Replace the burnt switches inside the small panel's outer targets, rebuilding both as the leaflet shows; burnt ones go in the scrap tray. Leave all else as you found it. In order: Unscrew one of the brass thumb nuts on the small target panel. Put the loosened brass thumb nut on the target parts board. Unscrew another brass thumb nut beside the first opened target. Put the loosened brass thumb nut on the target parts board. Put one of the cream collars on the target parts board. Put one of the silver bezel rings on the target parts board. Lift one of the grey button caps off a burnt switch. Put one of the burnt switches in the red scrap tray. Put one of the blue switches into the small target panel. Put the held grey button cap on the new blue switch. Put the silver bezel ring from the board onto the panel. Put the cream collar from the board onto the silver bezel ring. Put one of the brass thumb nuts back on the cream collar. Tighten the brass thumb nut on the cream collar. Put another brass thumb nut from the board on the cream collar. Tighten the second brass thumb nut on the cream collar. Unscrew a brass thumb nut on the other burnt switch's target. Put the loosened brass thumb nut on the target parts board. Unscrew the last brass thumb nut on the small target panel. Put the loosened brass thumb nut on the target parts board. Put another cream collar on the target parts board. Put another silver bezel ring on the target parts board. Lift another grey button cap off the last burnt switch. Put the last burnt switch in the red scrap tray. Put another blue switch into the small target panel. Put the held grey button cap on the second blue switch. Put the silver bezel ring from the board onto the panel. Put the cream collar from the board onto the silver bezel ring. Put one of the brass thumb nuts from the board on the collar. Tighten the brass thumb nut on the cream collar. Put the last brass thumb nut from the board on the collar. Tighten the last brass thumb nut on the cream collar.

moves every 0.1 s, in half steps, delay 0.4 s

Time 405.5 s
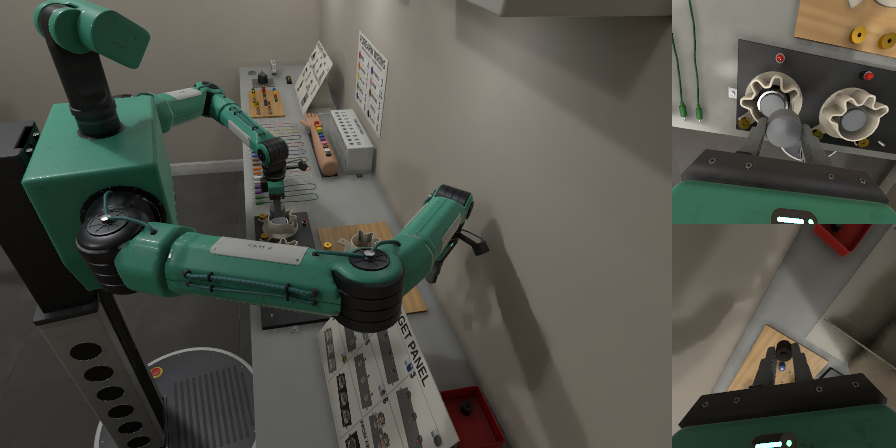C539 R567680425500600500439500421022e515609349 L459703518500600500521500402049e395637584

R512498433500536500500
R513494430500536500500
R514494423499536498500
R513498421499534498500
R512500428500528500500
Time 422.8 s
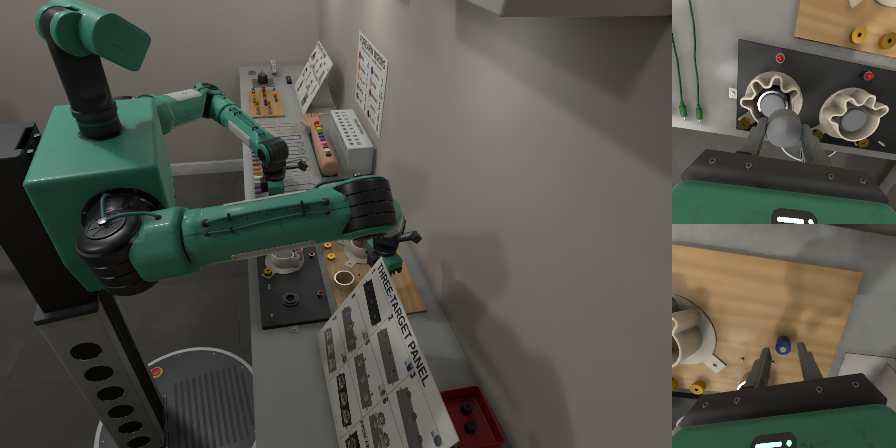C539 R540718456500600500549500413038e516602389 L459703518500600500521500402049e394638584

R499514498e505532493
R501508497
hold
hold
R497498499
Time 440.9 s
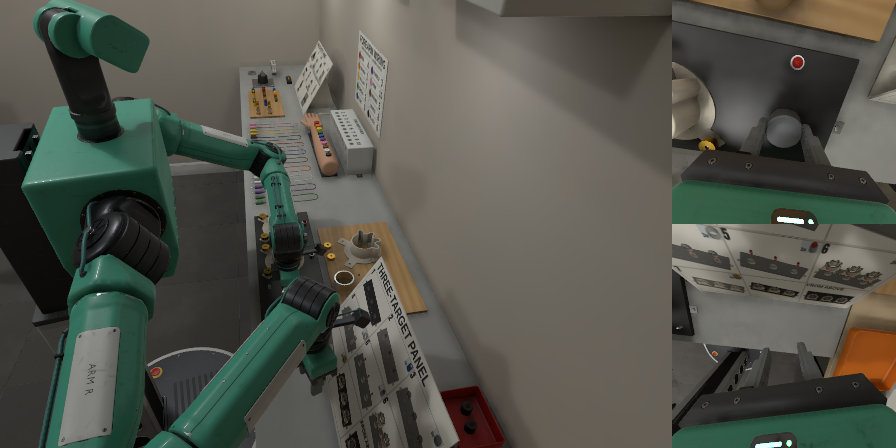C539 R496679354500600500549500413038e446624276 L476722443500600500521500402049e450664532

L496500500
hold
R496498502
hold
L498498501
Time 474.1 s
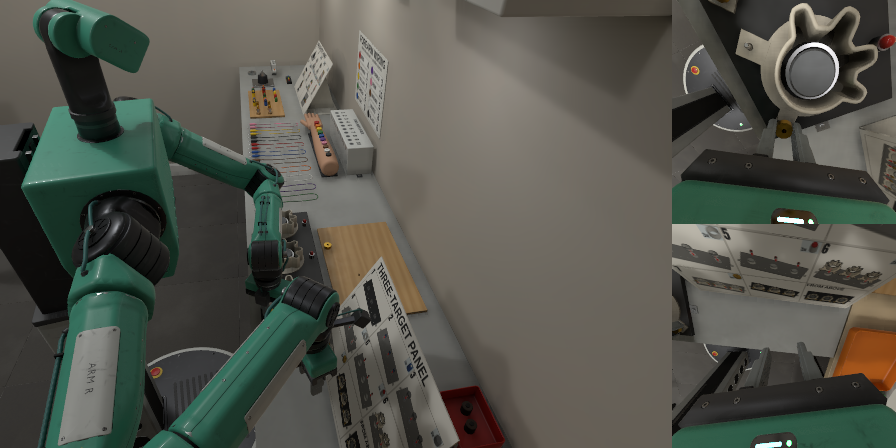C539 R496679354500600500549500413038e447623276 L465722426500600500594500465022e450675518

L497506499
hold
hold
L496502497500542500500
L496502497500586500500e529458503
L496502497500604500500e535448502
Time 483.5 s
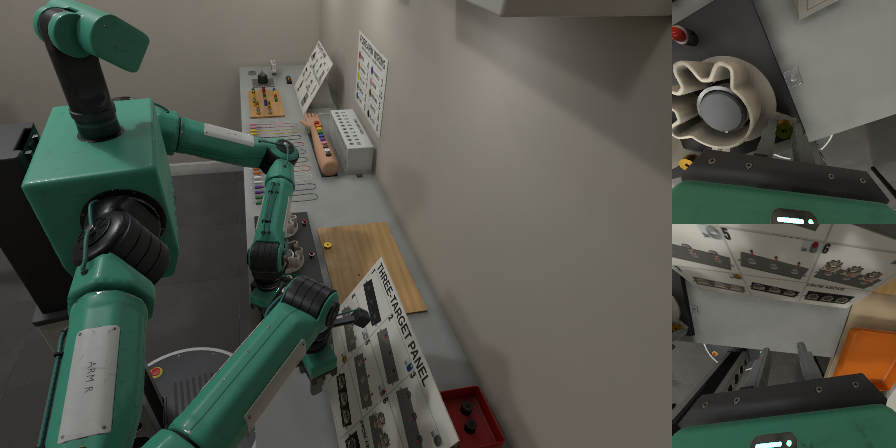C539 R496679355500600500549500413038e447623276 L465723427499600500455500410022e463652518

L498498492498608501500
L498498492497608499500
L496498493497608499500e511462483
L496498493498608501500
L495498494498606501500
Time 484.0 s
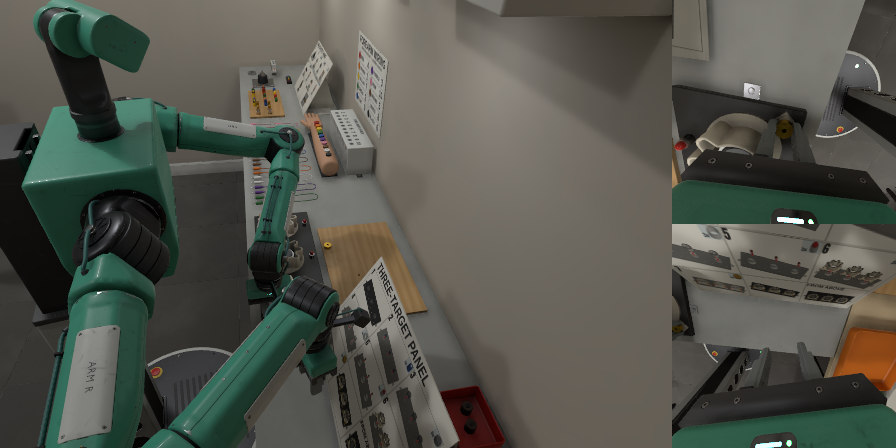C539 R496679355500600500549500413038e446623276 L465724427500600501401500487022e467641515

L495498494498606501500
L495498494498608501500
L493498495498608501500
L493498495499606503500e508468480
L494498497499608503500e508466480
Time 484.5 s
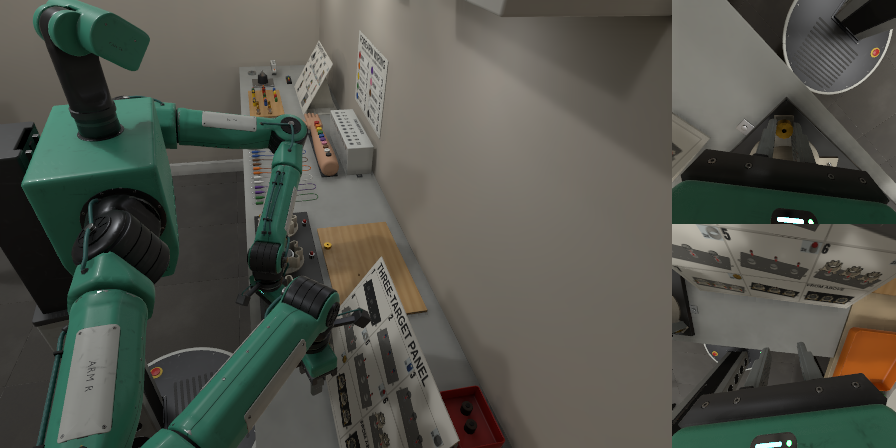C539 R496679355500600500549500413038e446623276 L466724427500600501435500576022e470632511

L492496497499608503500
L492496497500608500500
L493496499500606500500
L494498501500598500500
L494498501500564500500
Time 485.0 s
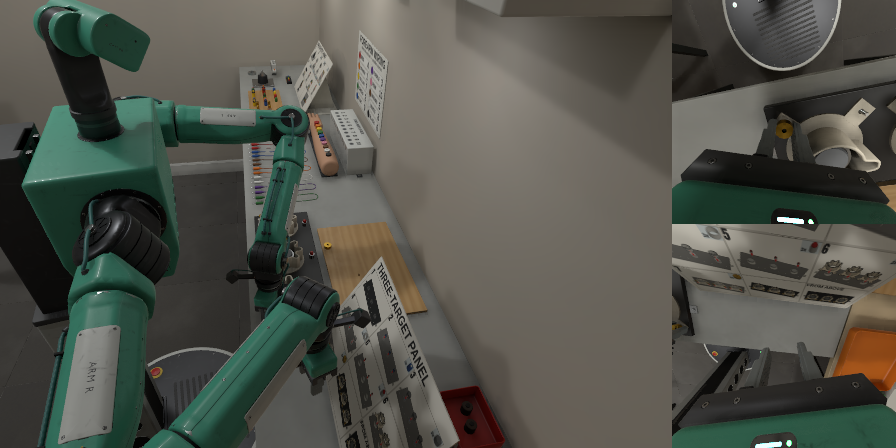C539 R496679354500600500549500413038e446623276 L466724427500600500527500596022e472623507

L494498501500524500500
hold
hold
L494496501500500500515
L494496501500500500510
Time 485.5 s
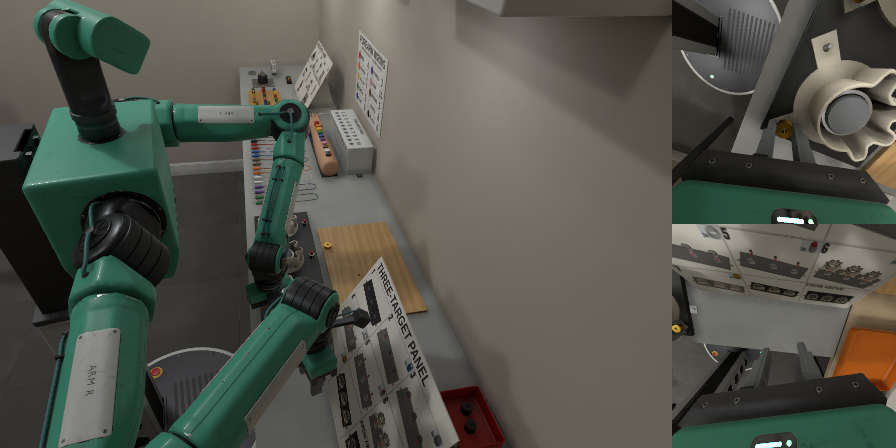C539 R496679354500600500549500413038e447624276 L466724426500600500590500543022e473618504

hold
L498496501
hold
hold
hold
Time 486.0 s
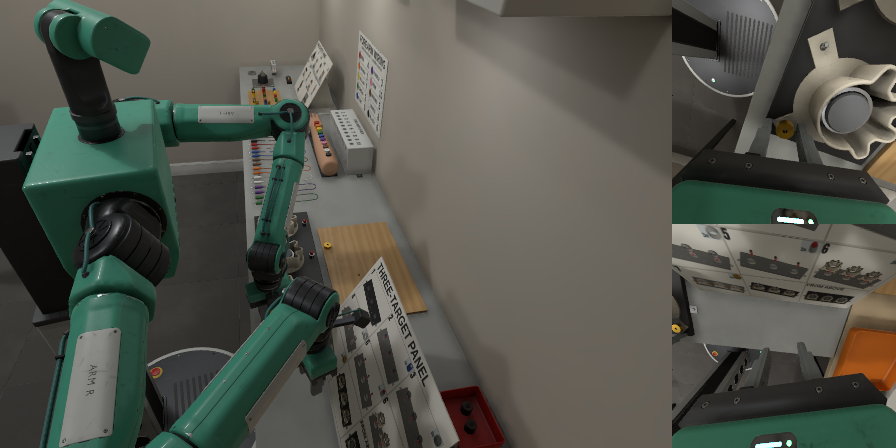C539 R496679354500600500549500413038e447624276 L465723426500600500591500542037e473618504

hold
L498500501500456500500e499508503
L498500501500414500500e498516510
L496500502500396500500e498522513
L496500502500394500500e497526515
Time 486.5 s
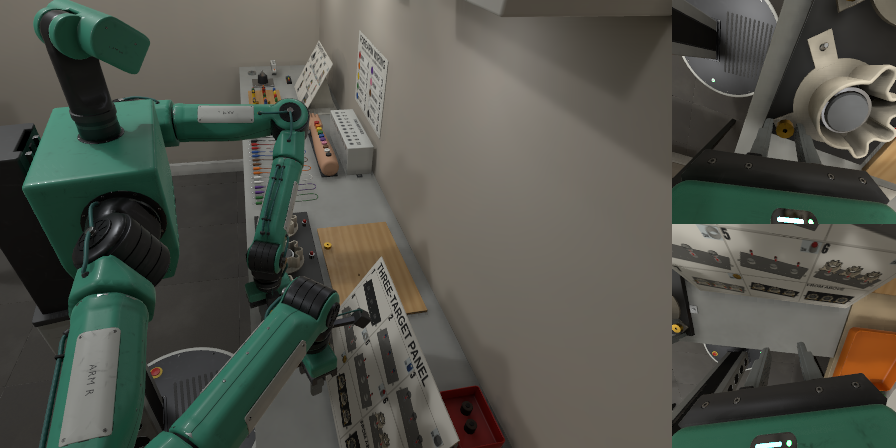C539 R496679354500600500549500413038e447624276 L465723426500600500591500542032e473618504

L498496501500394500500e496526513
L498498501500394500500e495528512
L497500499500394500500
L497500499500394500500
L498498501500392500500
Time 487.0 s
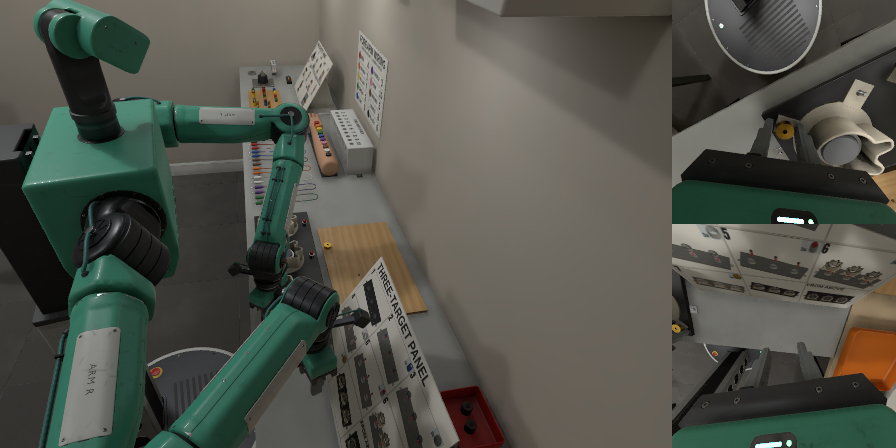C539 R496679354500600500549500413038e447623276 L465723426500600500524500597032e472623508

L498498501502394499500
L497498499500396500500e494530510
L498500501499396498500e492528511
L499500503500394500500e490534512
L498498501500394500500
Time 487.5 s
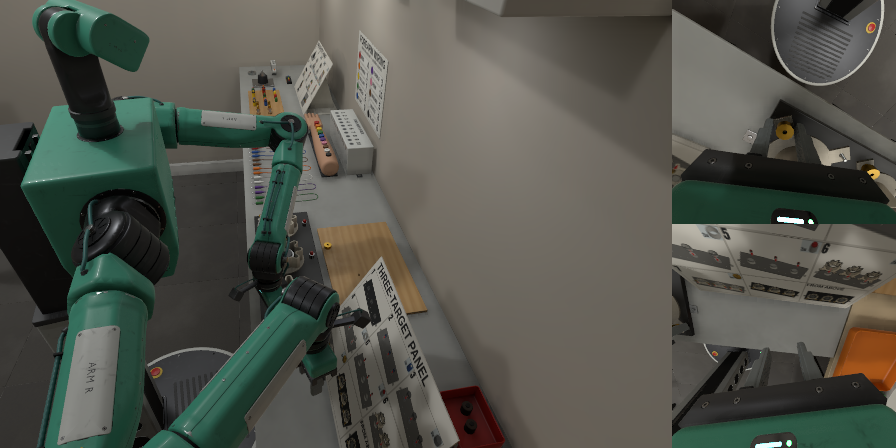C539 R496679354500600500549500413038e447623276 L465723426500600500440500580032e470630511

L498500501500394500500
L498498501500394500500
L498498501500394500500e486538507
L497498499500394500500e485536506
L496500500500394500500e483540507
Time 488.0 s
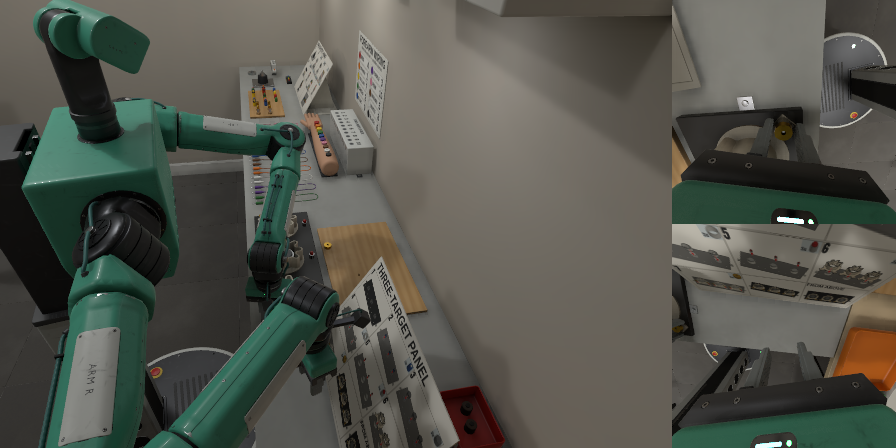C539 R496679354500600500549500413038e447623276 L465723426500600500400500495032e468639514

L496500502500394500500e483544507
L496500502500394500500e482544505
L497498499500394500500
L497498499500394500500
L498498501502394499500
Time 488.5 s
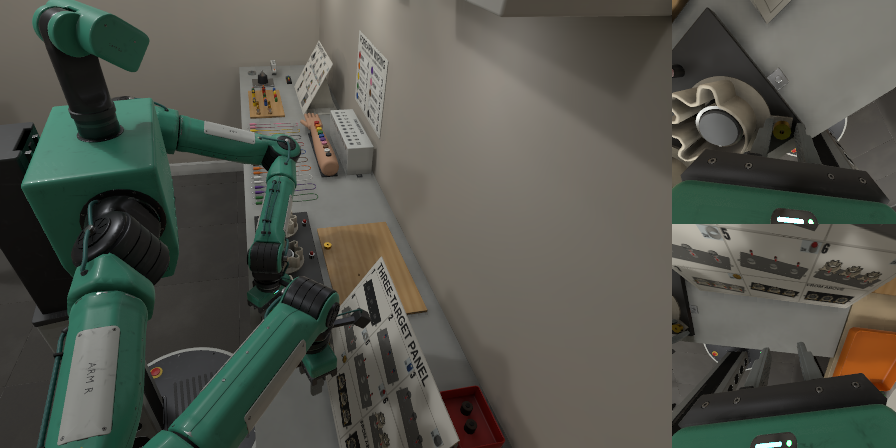C539 R496679354500600500549500413038e447623276 L465723426500600500449500414032e464650517

L498498501502394499500e474544498
L496500500499396498500e474542498
L496500502499396498500e471546497
L496500502500400500500e470548495
L498498501500436500500
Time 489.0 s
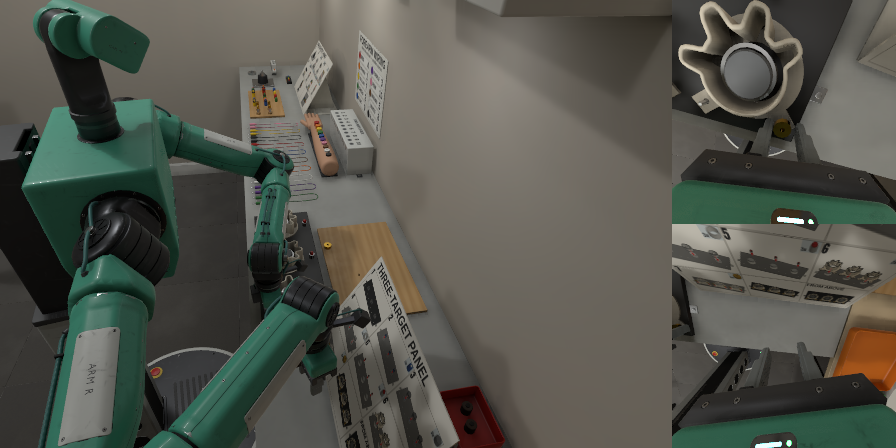C539 R496679354500600500549500413038e447623276 L465723426499600500552501415032e456665518

hold
hold
hold
L498498501500500500468
hold
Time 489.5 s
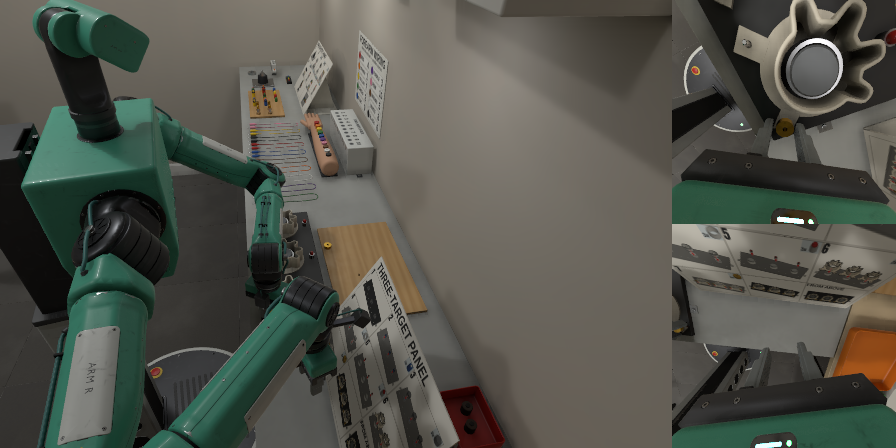C539 R496679354500600500549500413038e447623276 L465723426500600500594500465032e451674518

hold
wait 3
L498498501500544500500
L498498501500588500500
L498498501499606498500e534448505
L500498500499606498500e533444503
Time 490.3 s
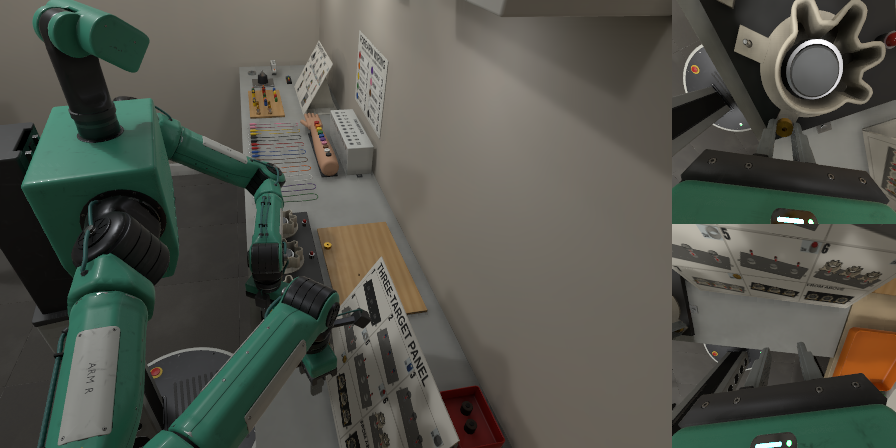C539 R496679354500600500549500413038e447623276 L465723426500600500594500465022e451674518

L500498500500606500500e529448499
L502498499500606500500e526452498
L502498499500606500500e526454493
L503498496499606498500e525454492
L502498495499606498500e522454491
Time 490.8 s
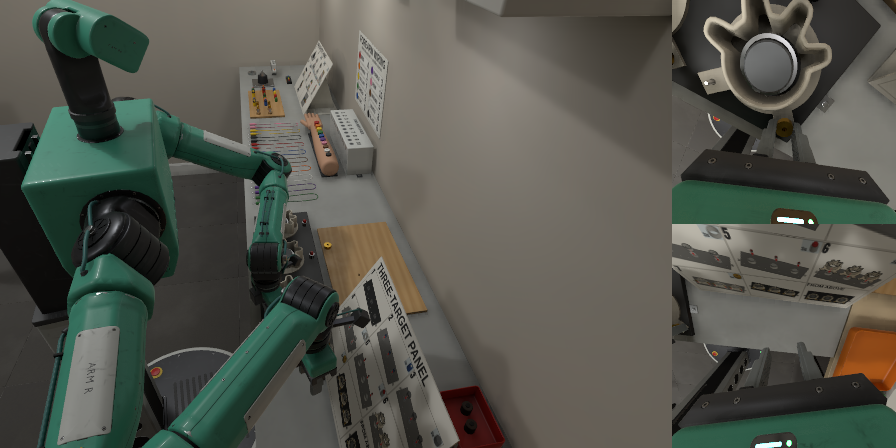C539 R496679355500600500549500413038e447623276 L465723426500600500549500413022e457664519

L502498495499608498500e521454489
L501498493497606499500e520456487
L501498493498608501500
L500498491498608501500
L498498492497606499500
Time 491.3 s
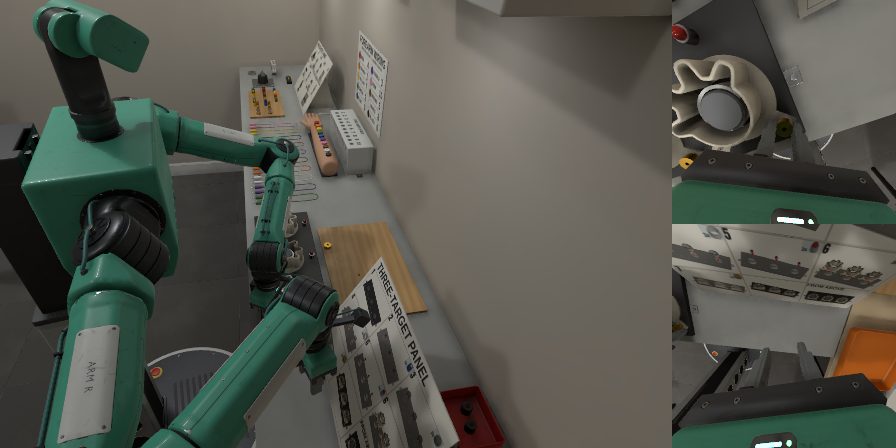C539 R496679355500600500549500413038e447623276 L465723427500600501455500411022e463652518

L498498492497606499500e513462486
L495498491497608499500e512460485
L495498491498608501500e511464483
L494498489496608502500e510468481
L493498490496608502500
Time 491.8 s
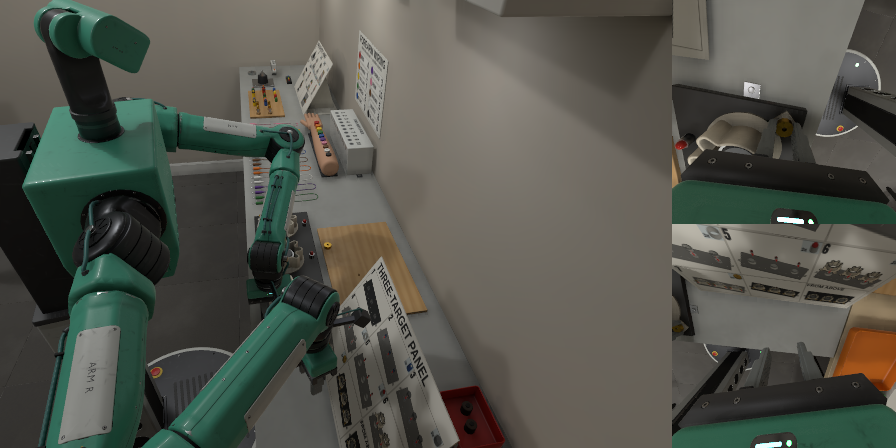C539 R496679355500600500549500413038e446624276 L465723427500600501400500497022e468638514

L494498492498608501500
L492498493498608501500
L492498493499608503500
L491498496499606503500e506470481
L492498497499608503500e506470481
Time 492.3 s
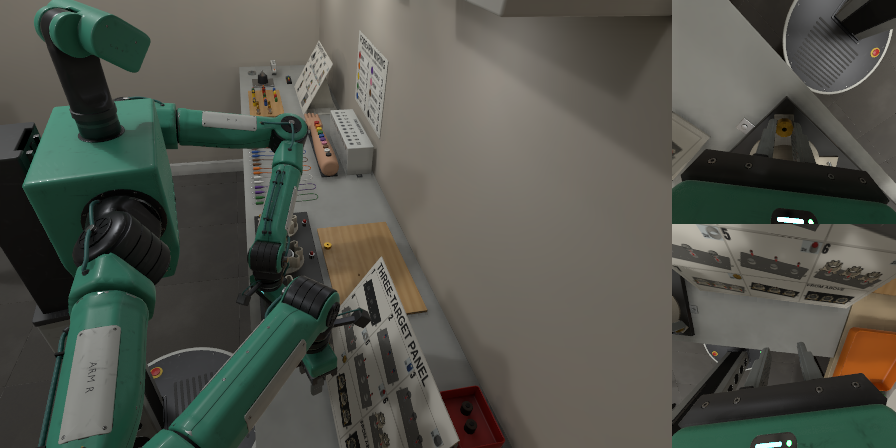C539 R496679355500600500549500413038e446623276 L466723427501600501442499582022e471629510

L490498498499608503500e505474484
L490498498499606503500e503480485
Re502498499 L491498500501606502500e504478482
L491498500501600502500e503480485
L492498502501564502500e502488490
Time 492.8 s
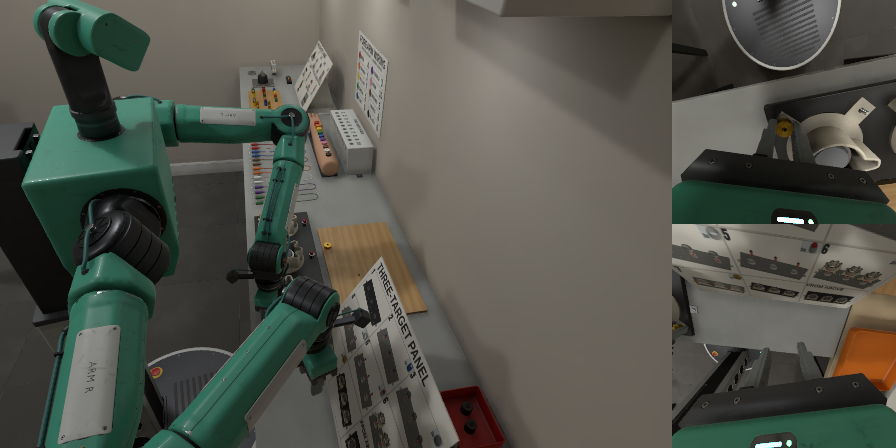C539 R496679354500600500549500413038e446623276 L466723426501600500527499596022e472623507

hold
hold
hold
L493498504501500502514
L493496504501500502510
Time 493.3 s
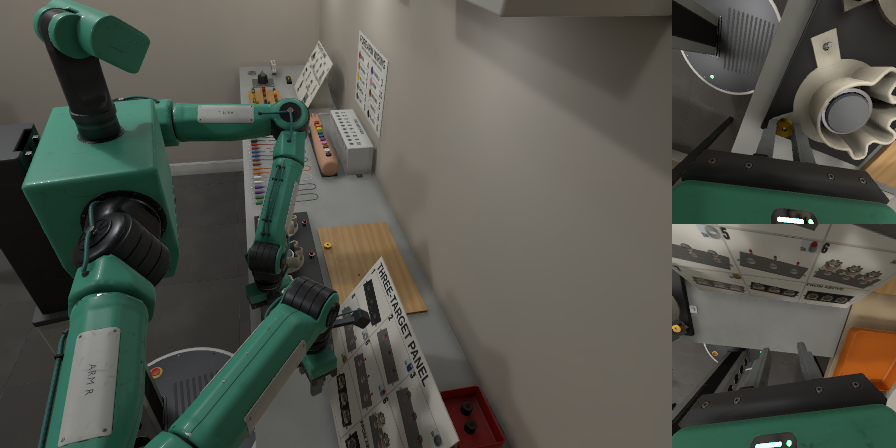C539 R496679354500600500549500413038e447623276 L466723426501600500590499543022e473617503

L496496502500500500500
hold
hold
hold
hold
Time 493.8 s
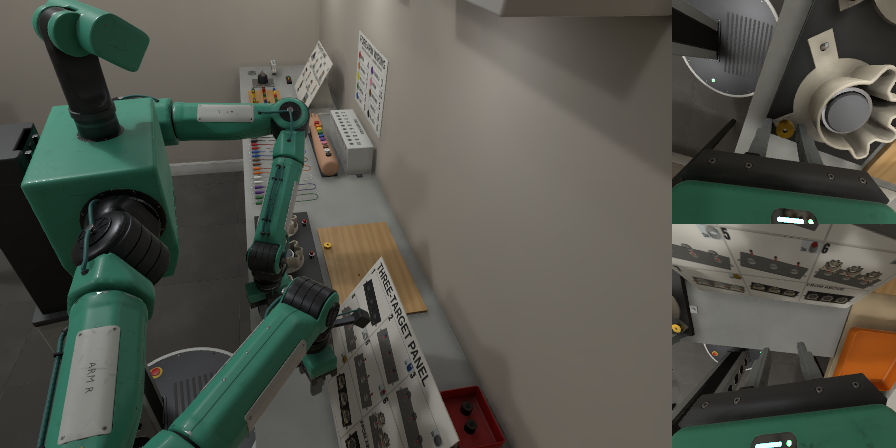C539 R496679354500600500549500413038e447622276 L465723426500600500591500542032e473617503

L496498502500456500500
L496498502500414500500
L498500501500396500500e498524513
L498500501500394500500e497526511
L497500499500394500500e496528513
L496498500500394500500e496528513
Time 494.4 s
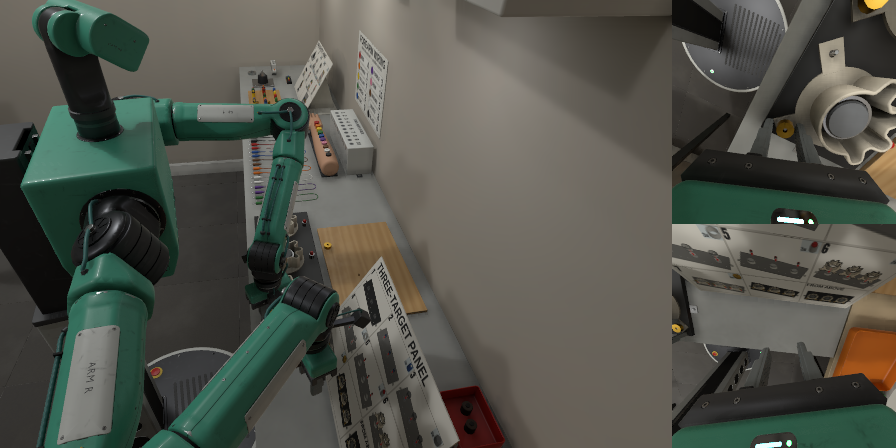C539 R496679354500600500549500413038e447622276 L465723426500600500574500567032e472619505

L498500501500394500500e496528513
L498498501500394500500
L498496501502394499500
L496498502502394499500
L497498499499394498500
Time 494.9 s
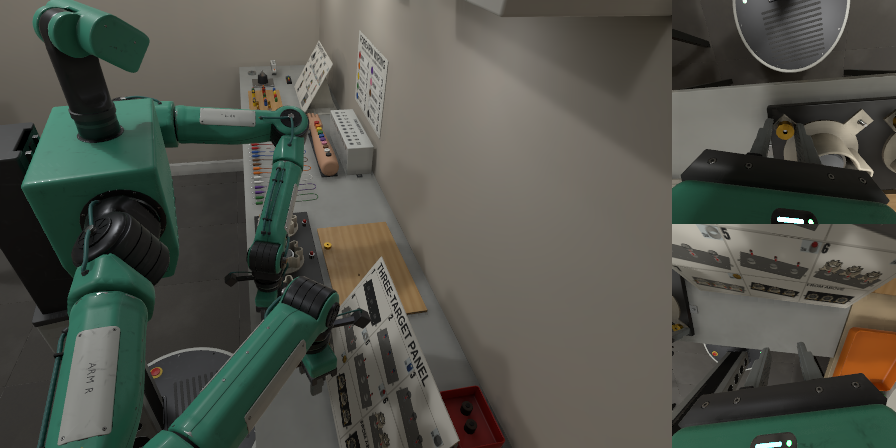C539 R496679354500600500549500413038e447623276 L465723426499600500494500600032e472625508

L498500501500394500500
L498500501500396500500e490530512
L498500501500394500500e491530509
L498498501500394500500
L498498501500394500500
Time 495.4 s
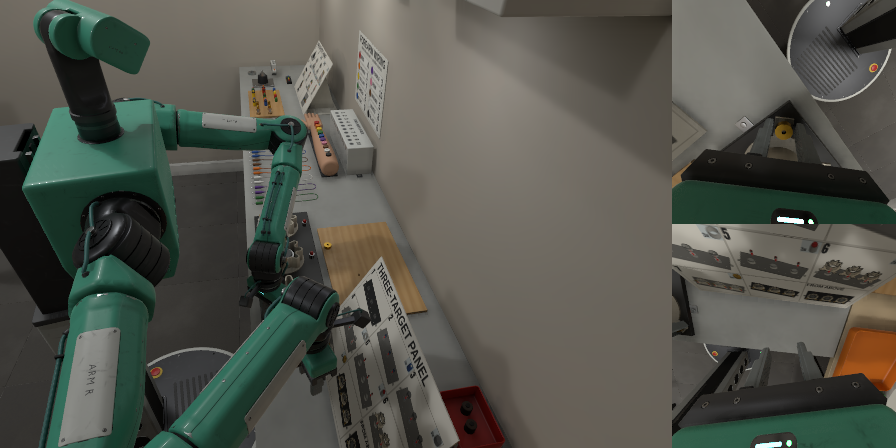C539 R496679354500600500549500413038e447623276 L465723426500600500414500551032e470633512

L498498501500394500500
L496500502500394500500
L498498501502396499500e485536506
L498498501502394499500e484536504
L497500499500394500500e482540505
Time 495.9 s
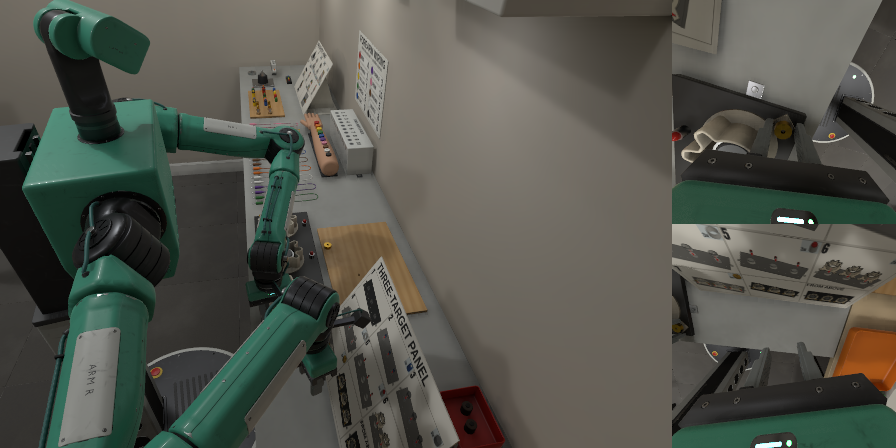C539 R496679354500600500549500413038e447623276 L465723426500600500415499448032e466645516

L498502501499396498500e479544507
L498500501499394498500e478546505
L496498502500394500500e477546503
L498498501500394500500e475548500
L498498501500394500500e474548498
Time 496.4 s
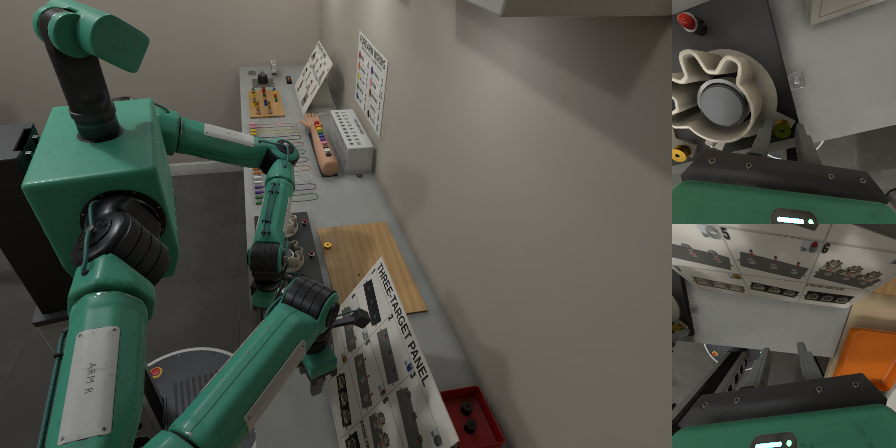C539 R496679354500600500549500413038e447623276 L465723426500600500495500400032e461656518

L496500500500394500500e471548497
L496500502500402500500
L498498501501438497500
L498500501501478497500
hold
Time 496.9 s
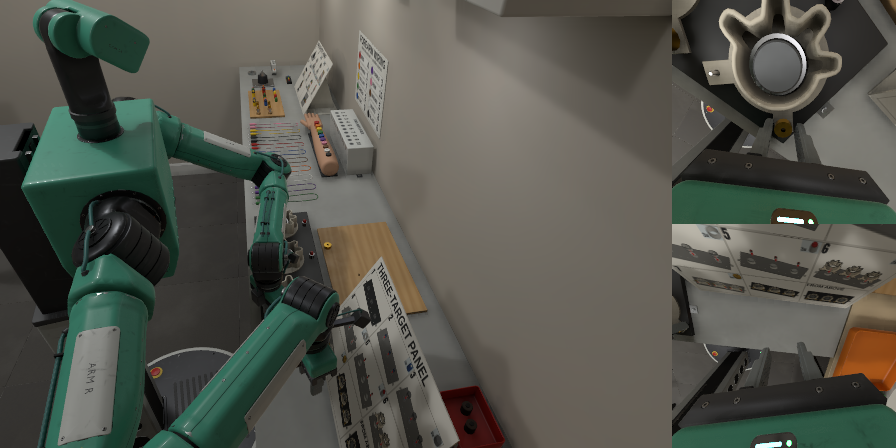C539 R496679354500600500549500413038e447623276 L465723426499600500574500433032e455666519

hold
L496498502500500500468
hold
hold
hold
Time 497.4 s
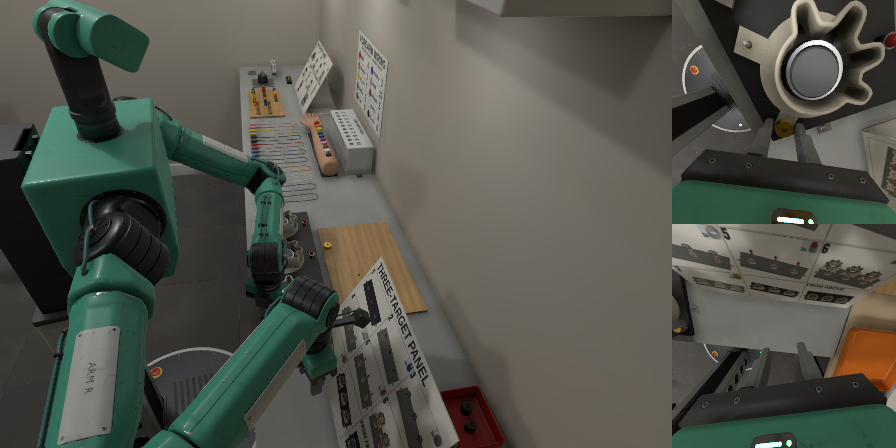C539 R496679354500600500549500413038e447623276 L465723426500600500594500465032e451673518

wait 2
L498498501500546500500
L498496501500590500500e529456503
L497496499500606500500e535444502
L499496498500606500500e533446499
L499496498500608500500e529448496
L501496497500610500500e527450495
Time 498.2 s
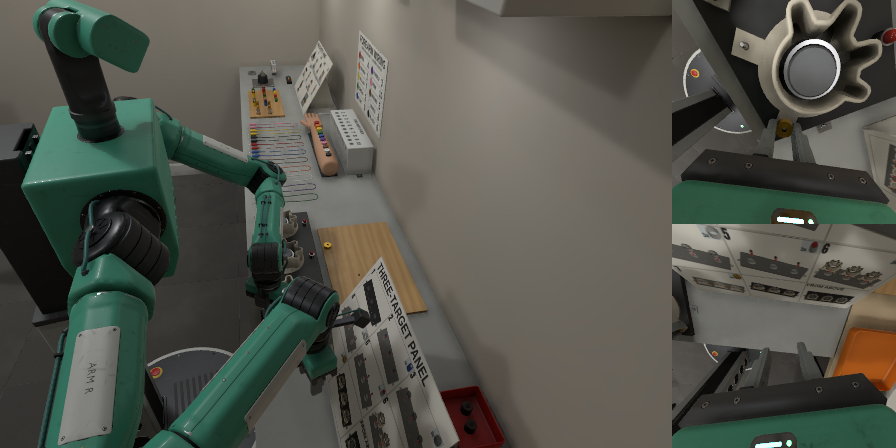C539 R496679354500600500549500413038e447623276 L465723426500600500589500454022e452671518

L501496497500610500500e526452493
L501496497500608500500e525452492
L500496496500610500500e521452489
Re500500500 L500496496500610500500e520454487
L499496494499608498500e520456487
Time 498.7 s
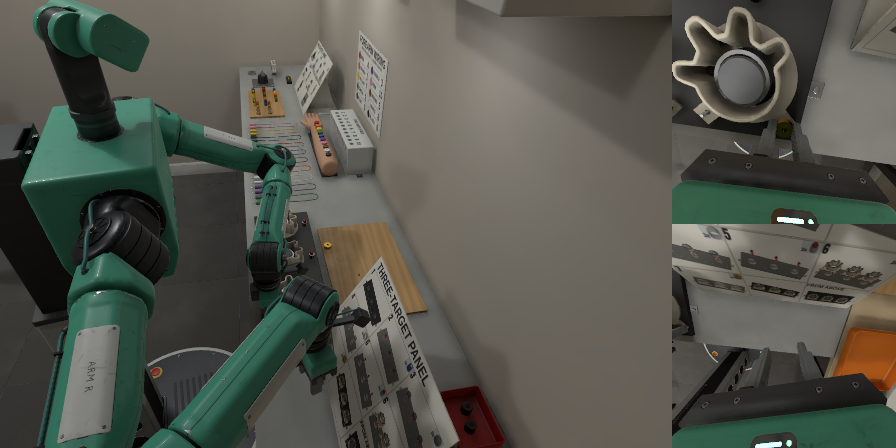C539 R496679355500600500549500413038e447623276 L465723427500600500510500401022e460658519

L499496494497608499500e519458485
L498496492498608501500
L498496492498602501500
L498496492497566499500
L495496491497528499500
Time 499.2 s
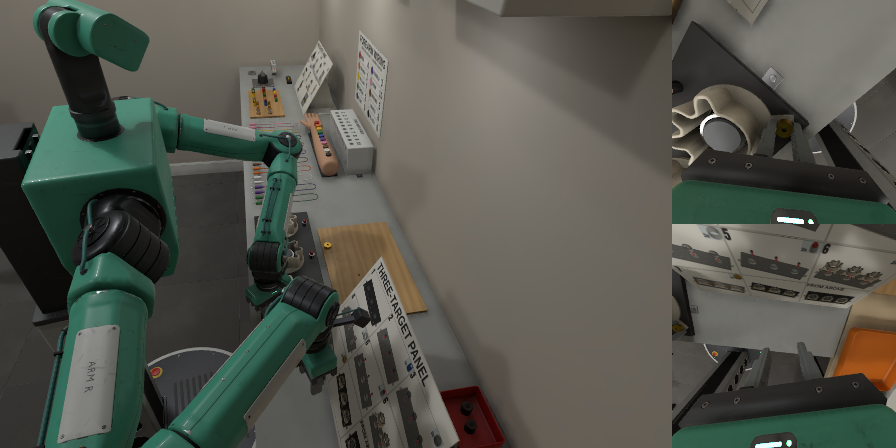C539 R496679355500600500549500413038e446623276 L465723427500600501422500438022e465646517

hold
hold
L495496491497522499500
L496496493497538499500
L495496491498530501500
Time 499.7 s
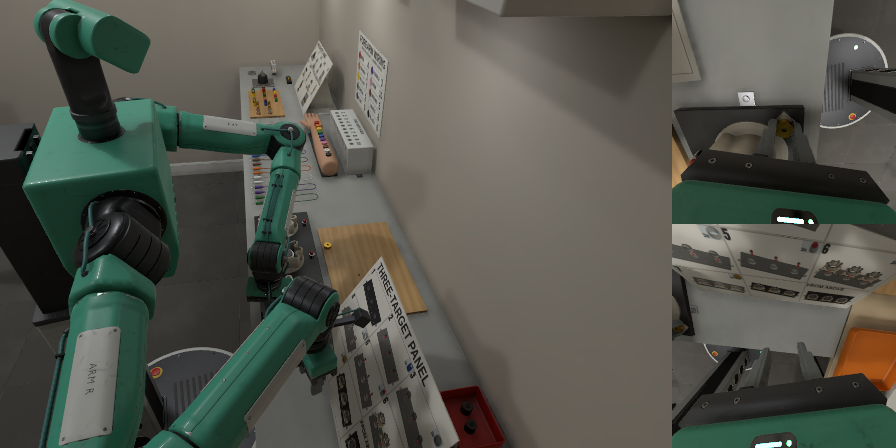C539 R496679355500600500549500413038e446624276 L465723427500600501400500500022e468639514

L495496491498514501500
hold
hold
L496496493496524500500
L495496491496540500500e503484494
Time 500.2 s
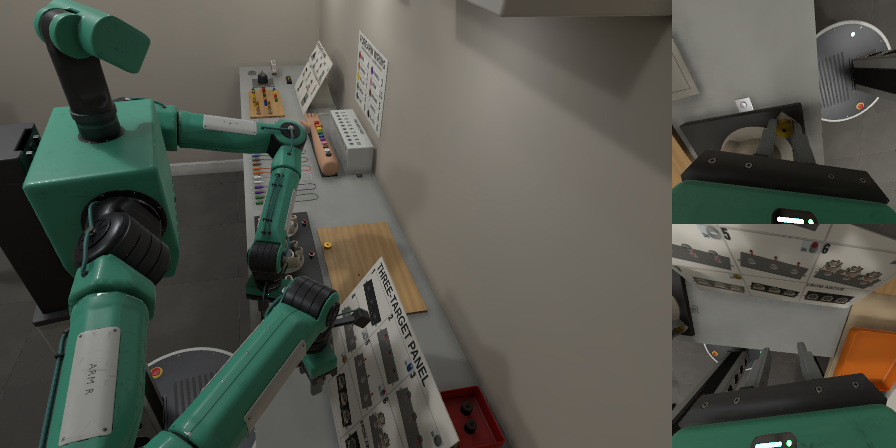C539 R496679354500600500549500413038e446624276 L466723427500600501401500517022e469637514

L494498492497532499500
L495498494
L495498496498506501500
hold
hold
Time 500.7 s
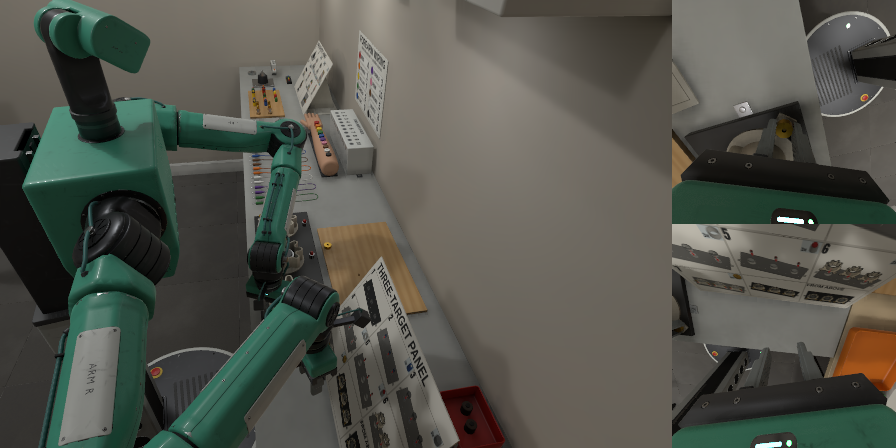C539 R496679355500600500549500413038e446624276 L466723427500600501405500530023e469636513

L495498496498502501514
L495498496498502501510
L496498497
hold
hold
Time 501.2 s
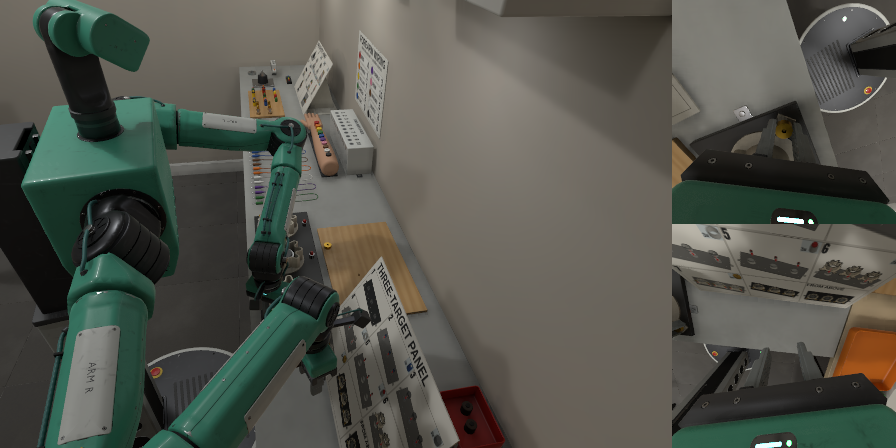C539 R496679354500600500549500413038e446623276 L465723427500600501407500536024e469635513

hold
hold
L498484501
L498466501
L499448503
L498436505500498500500
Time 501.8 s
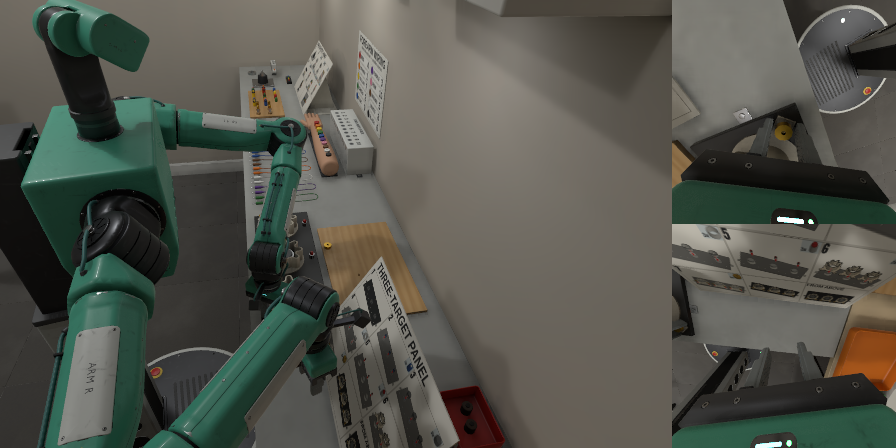C539 R496679354500600500549500413038e447623276 L465723426500600500407500537033e469635513

L506432524500488500500
L515440546500476500500
L528464567500470500500
L536490578500466500500
L536498578500464500500e472490567
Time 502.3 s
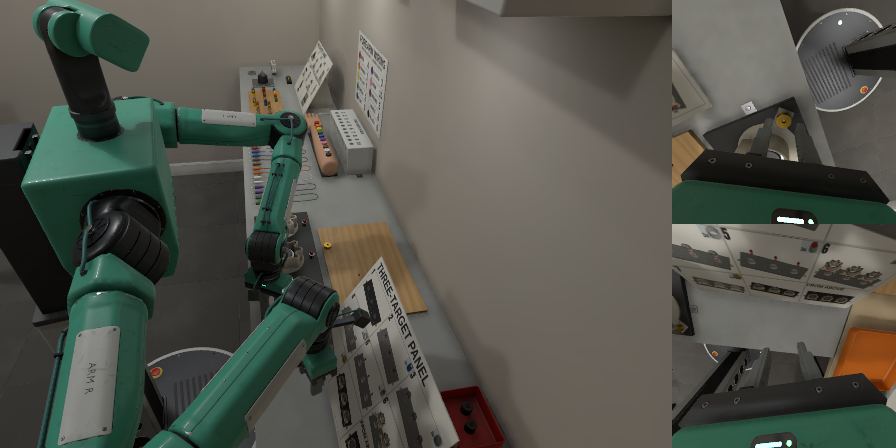C539 R496679354500600500549500413038e447623276 L465713426500600500407500536033e470629515

L533498576500462500504e471486562
L531498572500462500500e470492559
L532500571500464500500
L532498569502464499497
L531500567502462499500
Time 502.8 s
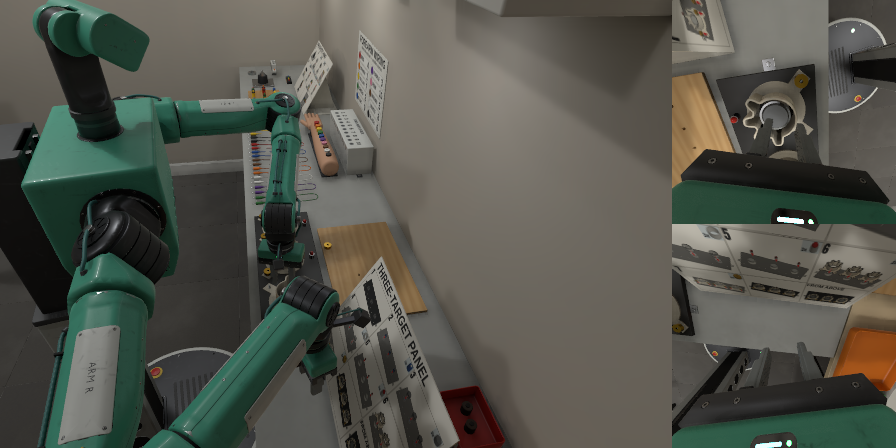C539 R496679355500600500549500413038e447623276 L474705445500600500400500505033e462622535

L530500566500462500500
L531500567500464500500
L531498567500464500500
L530498566500464500500
L531498567500462500500
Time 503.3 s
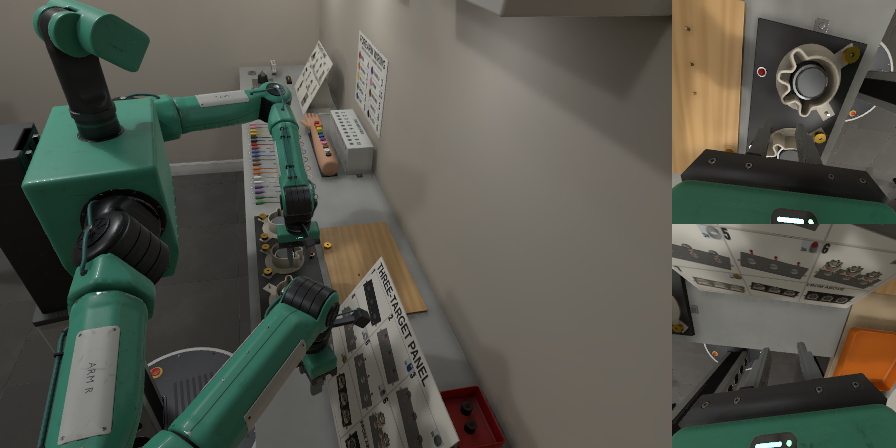C539 R496679355500600500549500413038e446623276 L483706464500600500404500471034e453622549

L532496571502462499500e473492530
L534498575502464499500e475492526
L535502576500464500500e472498528
L533518576500466500500e477510521
L529532568501470497500
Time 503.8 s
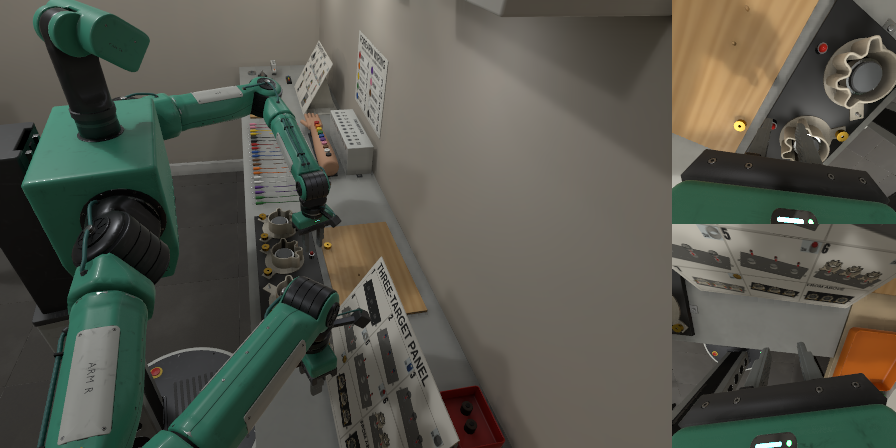C539 R496679354500600500549500413038e446623276 L491706480499600500418499443034e447622557

L516550544502478499500
L505556518500486500500
L501550502500492500500
L499536498
L497518499
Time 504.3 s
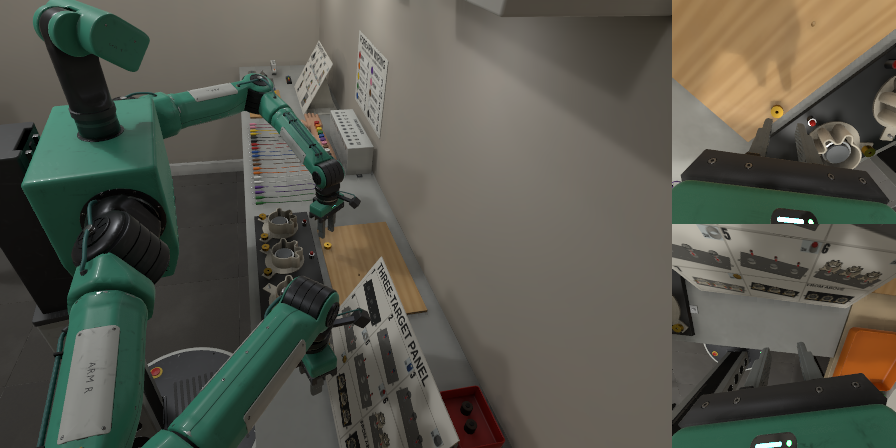C539 R496679355500600500549500413038e446623276 L500709499500600500440500420034e440623563

hold
hold
hold
L497504499
L496510497
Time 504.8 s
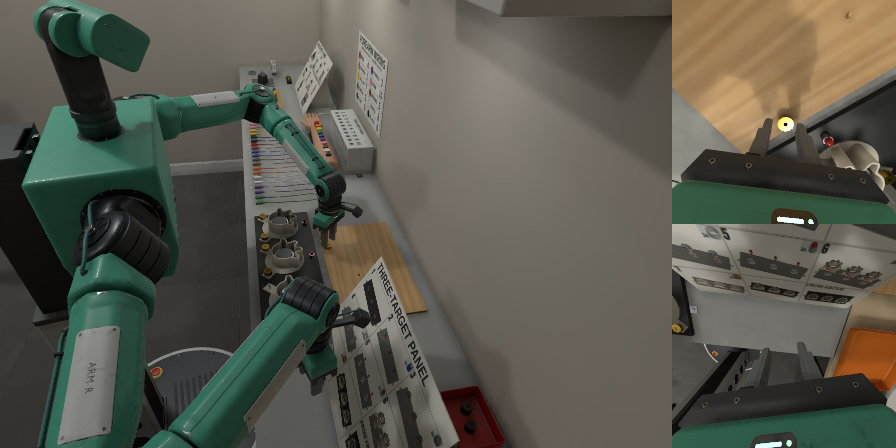C539 R496679354500600500549500413038e446623276 L501721501499600500446500416034e440630562

L496514497
L496516497
L496516497
L499512498e506502495
hold
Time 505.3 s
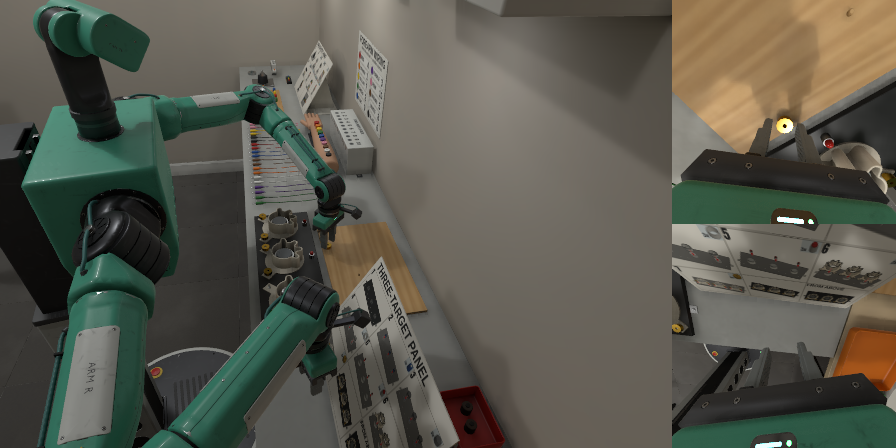C539 R496679354500600500549500413038e446623276 L501722501499600500446500416034e441631562

L498500501
hold
hold
hold
L498498501499500498466
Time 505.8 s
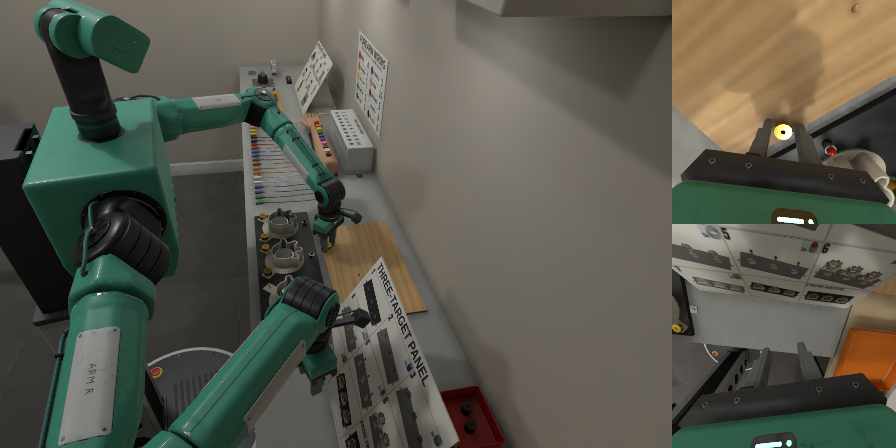C539 R496679354500600500549500413038e446624276 L501725500499600500446500416034e442632561

hold
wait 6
L498484501
L499468503
L498448501500496500500
L495434498500490500500
